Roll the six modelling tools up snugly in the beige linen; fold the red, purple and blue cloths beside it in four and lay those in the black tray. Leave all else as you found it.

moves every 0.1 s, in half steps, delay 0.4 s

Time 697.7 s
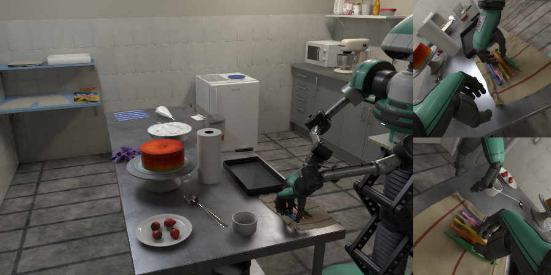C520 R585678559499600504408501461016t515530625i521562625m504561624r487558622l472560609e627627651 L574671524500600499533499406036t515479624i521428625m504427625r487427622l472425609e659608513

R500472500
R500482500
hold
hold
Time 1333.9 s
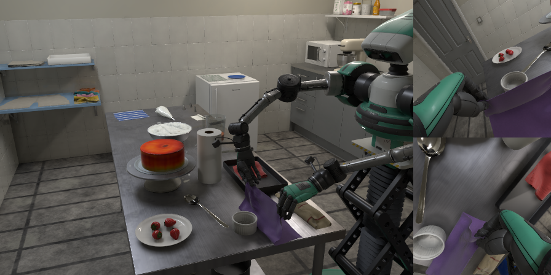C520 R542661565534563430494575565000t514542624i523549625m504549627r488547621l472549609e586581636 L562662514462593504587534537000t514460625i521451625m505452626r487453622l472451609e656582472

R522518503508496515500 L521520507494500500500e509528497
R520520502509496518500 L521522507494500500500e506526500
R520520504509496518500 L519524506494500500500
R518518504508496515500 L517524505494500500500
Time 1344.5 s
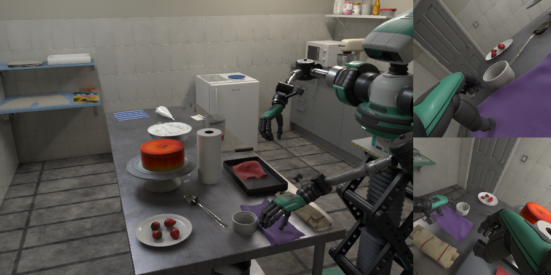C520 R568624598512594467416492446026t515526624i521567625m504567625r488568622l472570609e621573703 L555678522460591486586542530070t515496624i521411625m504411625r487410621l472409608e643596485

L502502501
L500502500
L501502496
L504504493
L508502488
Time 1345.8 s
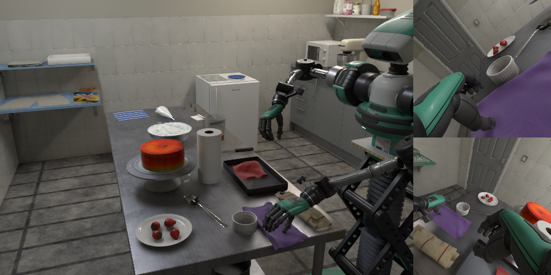C520 R568624598512594467416492446026t515526624i521567625m504567625r488568622l472570609e621573703 L558679518461591486586542530068t515494625i521411625m504411625r487410621l472409608e646595482

L514502483
L512502483t499503499
L510502482
L509502486
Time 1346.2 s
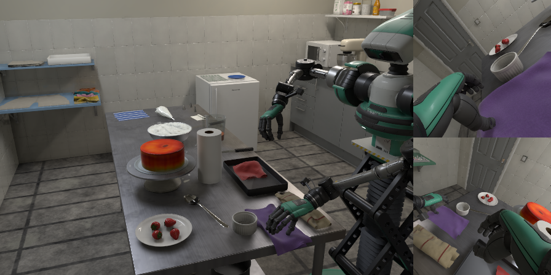C520 R568624598512594467416492446026t515526624i521567625m504567625r488568622l472570609e621573703 L561679514461591486586542530069t515495625i521411625m504411625r487410621l472409608e649595479

L507502490t499503500
hold
hold
L501502498
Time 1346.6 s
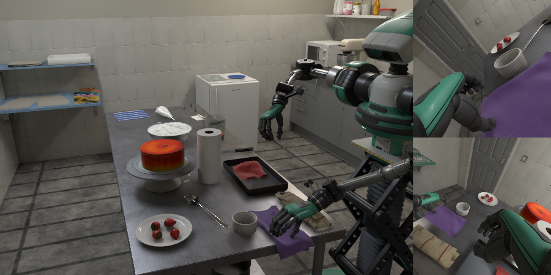C520 R568624598512594467416492446026t515526624i521567625m504567625r488568622l472570609e621573703 L563679511461591486586542530070t515496624i521411625m504411625r487410621l472409608e652595477

hold
Lt499502500
L500502500
hold
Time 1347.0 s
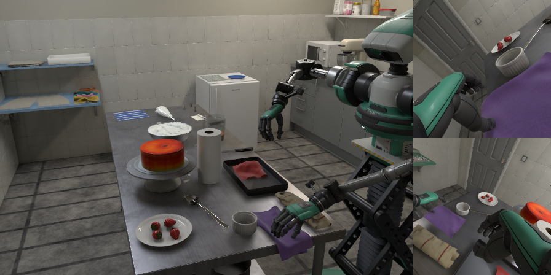C520 R568624598512594467416492446026t515526624i521567625m504567625r488568622l472570609e621573703 L563679510461591486586542530070t515496624i521411625m504411625r487410621l472409608e652594476

hold
hold
hold
hold
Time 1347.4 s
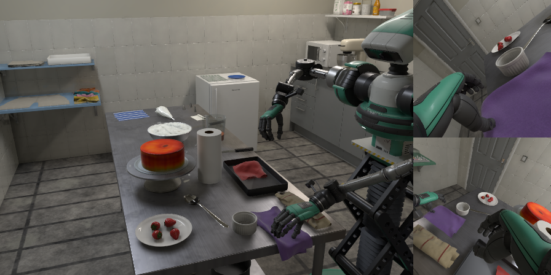C520 R568624598512594467416492446026t515526624i521567625m504567625r488568622l472570609e621573703 L563679510461591486586542530070t515496624i521411625m504411625r487410621l472409608e653594476

L500498500t499506500i500495500m500495500r500495500l500496499
L500494500t500513499i500490500m500490500r500490500l500492497
L501488498t500519497i500489500m500486500r500489500l500489495
L501482498502500501500t501517496r500492500
L501476496503496499500t501508498i500496500r500494500
L502474492506490495500t501498501i500497499
L506476487507486490500t500495502
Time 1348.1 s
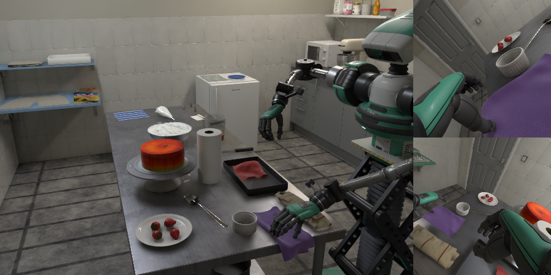C520 R568624598512594467416492446026t515526624i521567625m504567625r488568622l472570609e621573703 L564678510461591486586542530091t514508624i521401626m503401625r487401622l472401605e653594476

L509480484511482485500t500495502
L510482482512478483500e499476496
L510484480512474483500e497474497
L510484480512474481500
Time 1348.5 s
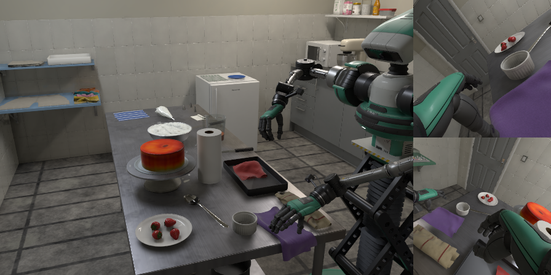C520 R568624598512594467416492446026t515526624i521567625m504567625r488568622l472570609e621573703 L564673509465593487585537537096t515513623i521397625m503396625r487396622l472397603e654591474

L510484480514474481500
L511484478514474481500
L512484476512474481500
L512486476512476481500
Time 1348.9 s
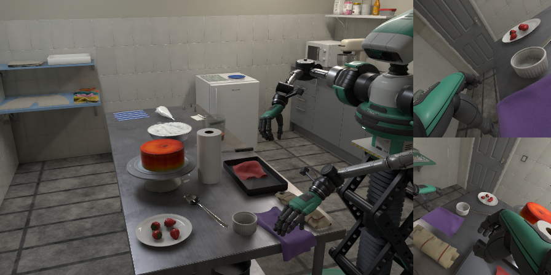C520 R568624598512594467416492446026t515526624i521567625m504567625r488568622l472570609e621574703 L567670505479597491581523554096t515510624i521396624m503396625r487395622l472397603e654587473

L511486478514476481500
L511486478514476481500
L509488478516474484500
L509492480519476487500
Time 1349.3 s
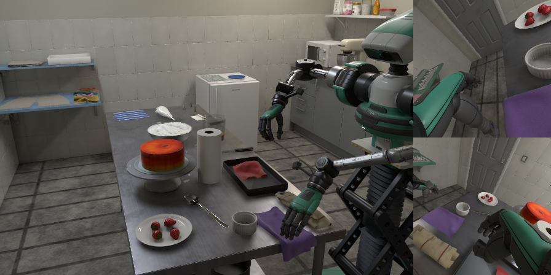C520 R568624598512594467416492446026t515526624i521567625m504567625r488568622l472570609e621574703 L570667500493600498571506570096t515510624i521396624m503396625r487395622l472397603e655584473

L509496480521476488500
L508498482522476490500e505494497
L507500483521478492500
L505500483523478493500
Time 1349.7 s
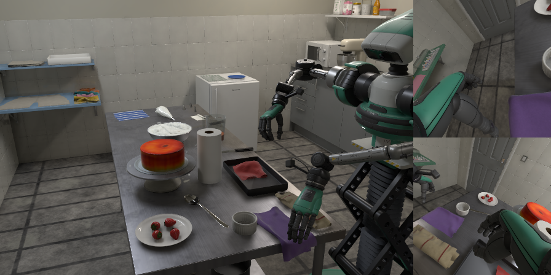C520 R568624598512594467416492446026t515526624i521567625m504567625r488568622l472570609e621574703 L573665496504599510557489581096t515510624i521396624m503396625r487395622l472397603e655583472

L508504482523476493500
L509502480523476493500
L508502482523478493500
L508504482525478493500
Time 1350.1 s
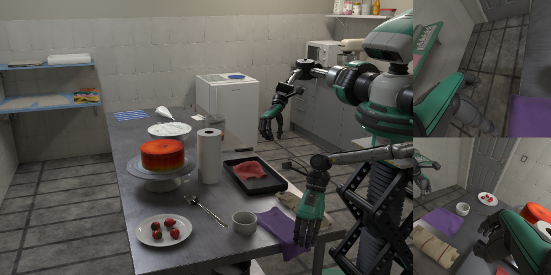C520 R568624598512594467416492446026t515526624i521567625m504567625r488568622l472570609e621573703 L574665493507596527542472586096t515510624i521396624m503396625r487395622l472397603e657583472

L508502482525476493500
L508504482523476493500
L507502483523478493500
L509502484523478493500
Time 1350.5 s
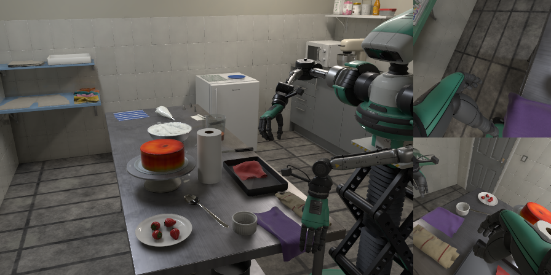C520 R568624598512594467416492446026t515526624i521567625m504567625r488568622l472570609e621573703 L576665490506589545525455586096t515510624i521396624m503396625r487395622l472397603e659584471

L509502484523476493500
L509504486525478495500
L507506492526478498500
L507508498527480500500
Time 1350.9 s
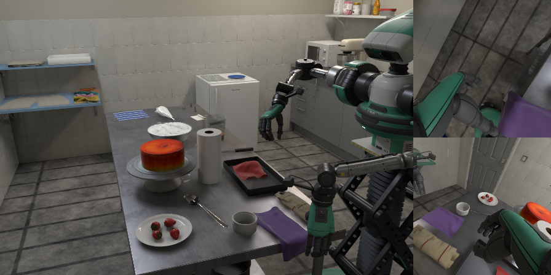C520 R568624598512594467416492446026t515526624i521567625m504567625r488568622l472570609e621573703 L577666487501580560508440579096t515510624i521396624m503396625r487395622l472397603e661586470

L505510504527482502500
L504512508529482503500
L505512510528482505500
L505512512529482507500
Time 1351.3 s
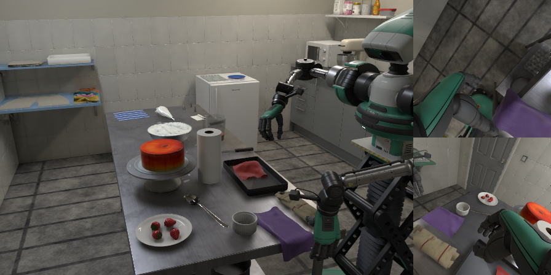C520 R568624598512594467416492446026t515526624i521567625m504567625r488568622l472570609e621573703 L578666486492567574495426567096t515510624i521396624m503396625r487395622l472397603e663589469

L505512512527484507500
L503510509525486506500e511512497
L501508509522488505500
L499506508516490503500
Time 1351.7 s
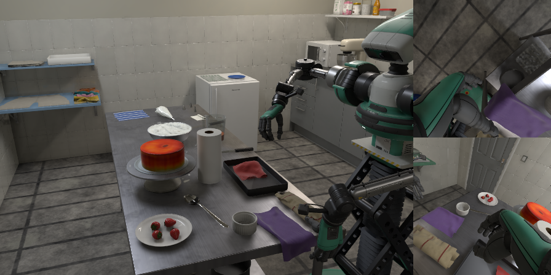C520 R568624598512594467416492446026t515526624i521567625m504567625r488568622l472570609e621573703 L579668489480550584490414549096t515510624i521396624m503396625r487395622l472397603e667593468

L500504506510494501500
hold
hold
R500500500 L500500500
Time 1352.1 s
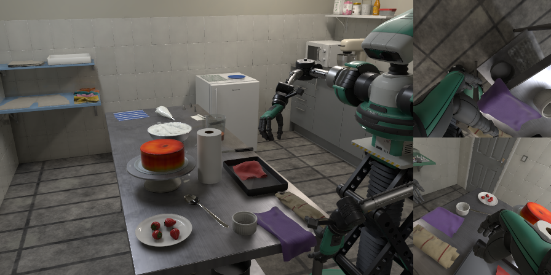C520 R568624598512594467416492446026t515526624i521567625m504567625r488568622l472570609e621573703 L579670491471536589489407534096t515510624i521396624m503396625r487395622l472397603e669596468

R500510500e499522502 L499510502e506524500
R500526500e499548502 L501528503e512556502
R500546500e499568502 L502546501501500498500e514578502
R498552499e499570502 L501552498e511582504
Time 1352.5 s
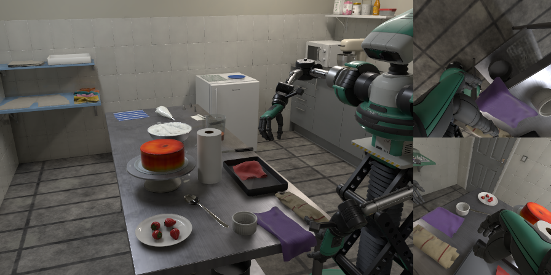C520 R568624598512594467416492446026t515526624i521567625m504567625r488568622l472570609e621573703 L579670491470534589489406532096t515510624i521396624m503396625r487395622l472397603e669596468

R500556500e497568501 L500558500e507582504
R500550500e499560502 L499550502e508574502
R500544500e497556501 L499542502e506566500
R500542500e497554501 L500540500e508566501
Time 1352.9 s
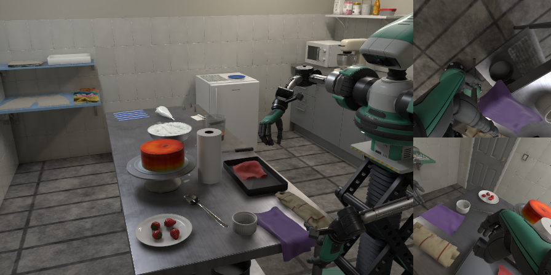C520 R568632598512594467416492446026t515526624i521567625m504567625r488568622l472570609e621585704 L579679491470534589488406532096t515510624i521396624m503396625r487395622l472397603e671610469

R502540501e499552502 L500540500e508566501
R502530501e499550502 L498530499e511564499
Re501536503 Le510550503
hold
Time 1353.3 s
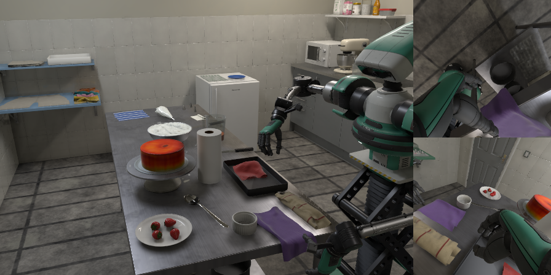C520 R568643598512594467416492446026t515526624i521567625m504567625r488568622l472570609e621597704 L579689491470534589488406532096t515510624i521396624m503396625r487395622l472397603e673625469

L500494500501500503500
hold
hold
L497504510
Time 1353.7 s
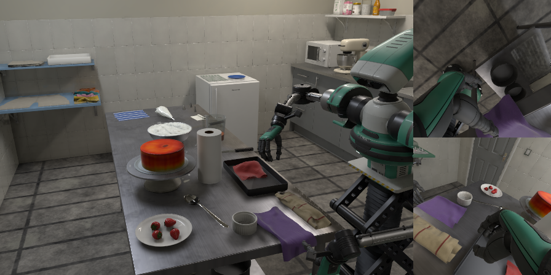C520 R568647598512594467416492446026t515526624i521567625m504567625r488568622l472570609e621605704 L578692491470534589489406532096t515510624i521396624m503396625r487395622l472397603e674635470

L496504520
L494506534
L492506544498498499500
L492508550
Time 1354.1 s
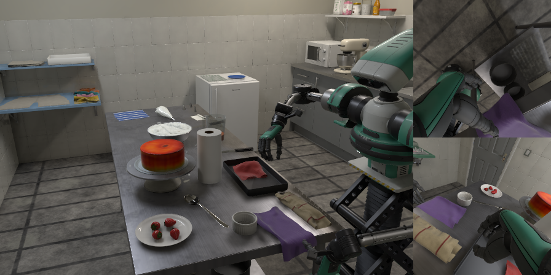C520 R569647598512594467416492446026t515526624i521567625m504567625r488568622l472570609e621605704 L579692492470534589489406532096t515510624i521396624m503396625r487395622l472397603e674635470

L490508551
L489506547
L487502542
L486500538
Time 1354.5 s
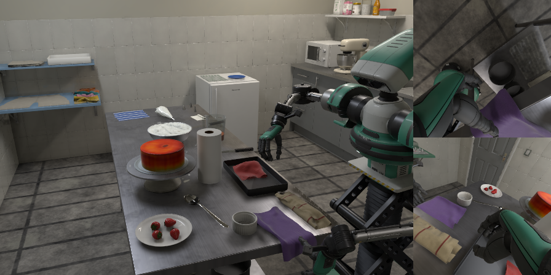C520 R568647598512594467416492446026t515526624i521567625m504567625r488568622l472570609e621605704 L577694500469534589489406533096t515510624i521396624m503396625r487395622l472397603e674637471

L487500536
L488500532
L488500532
L491498529
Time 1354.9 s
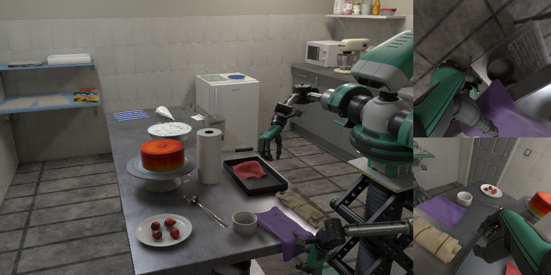C520 R568647598512594467416492446026t515526624i521567625m504567625r488568622l472570609e621605704 L574694509469534589489406532096t515510624i521396624m503396625r487395622l472397603e671639473

L494494525
L497488516
L498484508
L499480502
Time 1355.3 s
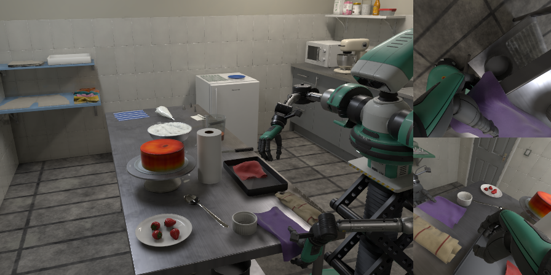C520 R568647598512594467416492446026t515526624i521567625m504567625r488568622l472570609e621605704 L572694516469534589489406532096t515510624i521396624m503396625r487395622l472397603e669640474

L503480499
L503482497
L503484497
L504488493
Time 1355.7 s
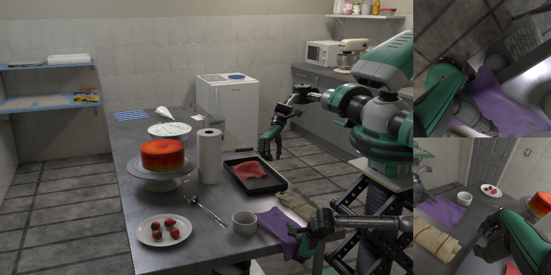C520 R568647598512594467416492446026t515526624i521567625m504567625r488568622l472570609e621605704 L571691518469534589489406533096t515510624i521396624m503396625r487395622l472397603e668640474

L504494487
L505496483
L505498483
L507498485
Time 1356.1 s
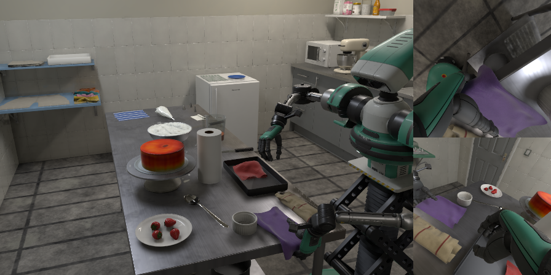C520 R568647598512594467416492446026t515526624i521567625m504567625r488568622l472570609e621605704 L572688517469534589489406532096t515510624i521396624m503396625r487395622l472397603e669638473

L507498485
L505494485
L505492485
L504488487
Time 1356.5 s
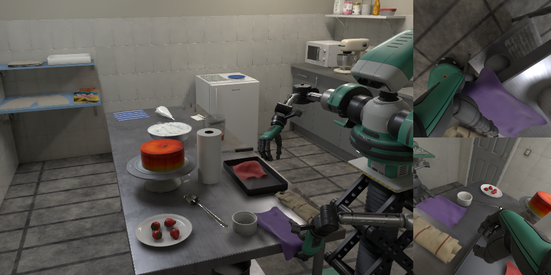C520 R568647598512594467416492446026t515526624i521567625m504567625r488568622l472570609e621605704 L573687514469534589489406532096t515510624i521396624m503396625r487395622l472397603e670638472

L504486487
L504486489
L506486489
L505490491
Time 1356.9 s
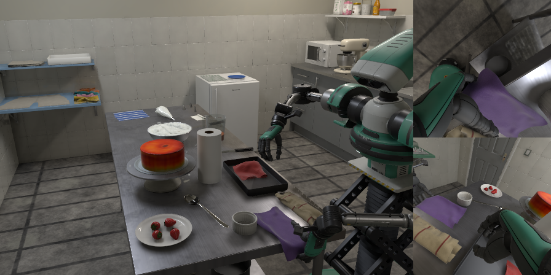C520 R568647598512594467416492446026t515526624i521567625m504567625r488568622l472570609e621605704 L574686511469534589489406532096t515510624i521396624m503396625r487395622l472397603e672637471

L502492492
hold
hold
hold
